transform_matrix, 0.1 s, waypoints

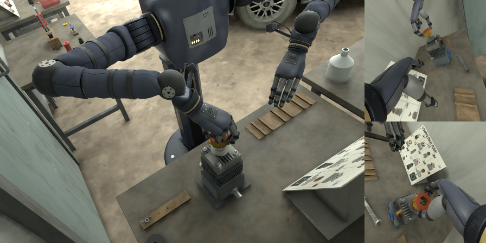R 488 -199 277, 0 0 -100, 77 64 0, 45, tips 15 14 125, 24 75 125, 6 74 125, -10 43 56, -22 42 51. L 440 75 248, 3 -19 -98, -47 87 -18, 96, tips 15 14 122, 21 -109 123, 4 -109 124, -13 -109 121, -28 -107 100. Base. Camera 896 -456 894, -63 25 -74, 52 84 -16
right matrix: -0.643 0.766 0.004 0.488 0.766 0.643 -0.003 -0.199 -0.004 0.001 -1.000 0.277; gripper: 0.045; thumb: 0.015 0.014 0.125; index: 0.024 0.075 0.125; middle: 0.006 0.074 0.125; ring: -0.010 0.043 0.056; little: -0.022 0.042 0.051
left matrix: -0.884 -0.466 0.035 0.440 -0.464 0.866 -0.186 0.075 0.057 -0.180 -0.982 0.248; gripper: 0.096; thumb: 0.015 0.014 0.122; index: 0.021 -0.109 0.123; middle: 0.004 -0.109 0.124; ring: -0.013 -0.109 0.121; little: -0.028 -0.107 0.100
base: 0.000 0.000 0.000

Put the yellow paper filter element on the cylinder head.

right matrix: -0.643 0.766 0.004 0.487 0.766 0.643 -0.002 -0.200 -0.004 0.002 -1.000 0.266; gripper: 0.031; thumb: 0.016 0.027 0.123; index: 0.023 0.068 0.124; middle: 0.006 0.069 0.124; ring: -0.010 0.043 0.055; little: -0.021 0.042 0.051
left matrix: -0.882 -0.470 0.033 0.440 -0.468 0.865 -0.182 0.076 0.057 -0.176 -0.983 0.247; thumb: 0.015 0.015 0.122; index: 0.021 -0.108 0.123; ring: -0.013 -0.110 0.121; little: -0.028 -0.108 0.100
